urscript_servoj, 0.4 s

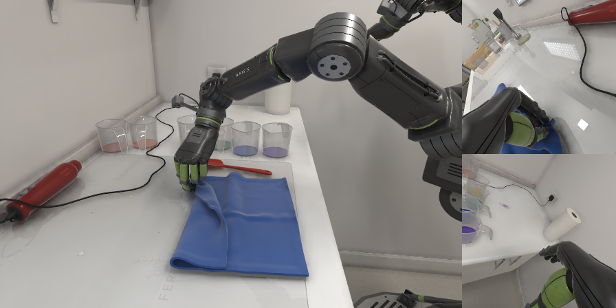R joints 144 9 -93 99 -73 87 -91, 355 61 1135, 0 0 -100, 100 0 0, 96, tips 15 -12 123, 21 106 124, 4 106 125, -13 107 122, -28 104 102. L joints -33 132 -2 78 101 -77 118, 402 626 924, 0 1 -100, 44 -90 -1, 1, tips 15 -35 126, 25 -51 126, 7 -52 128, -10 -40 66, -21 -39 60. Torso joints 309. Camera -162 945 1281, 72 -56 -40, -61 -79 0
servoj([2.5157, 0.1540, -1.6222, 1.7232, -1.2796, 1.5223, -1.5876]) # right
rq_move(0) # right
set_thumb([0.015, -0.012, 0.123]) # right
set_index([0.021, 0.106, 0.124]) # right
set_middle([0.004, 0.106, 0.125]) # right
set_ring([-0.013, 0.107, 0.122]) # right
set_little([-0.028, 0.104, 0.102]) # right
servoj([-0.5749, 2.3098, -0.0428, 1.3627, 1.7633, -1.3498, 2.0517]) # left
rq_move(251) # left
set_thumb([0.015, -0.035, 0.126]) # left
set_index([0.025, -0.051, 0.126]) # left
set_middle([0.007, -0.052, 0.128]) # left
set_ring([-0.010, -0.040, 0.066]) # left
set_little([-0.021, -0.039, 0.060]) # left
set_torso([0.309])

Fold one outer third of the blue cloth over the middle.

servoj([2.5159, 0.1555, -1.6220, 1.7243, -1.2795, 1.5223, -1.5876]) # right
servoj([-0.5442, 2.3192, -0.0459, 1.3792, 1.7704, -1.3710, 2.0489]) # left
rq_move(255) # left
set_thumb([0.017, -0.057, 0.117]) # left
set_index([0.021, -0.040, 0.121]) # left
set_middle([0.005, -0.040, 0.121]) # left
set_ring([-0.010, -0.040, 0.062]) # left
set_little([-0.020, -0.040, 0.056]) # left
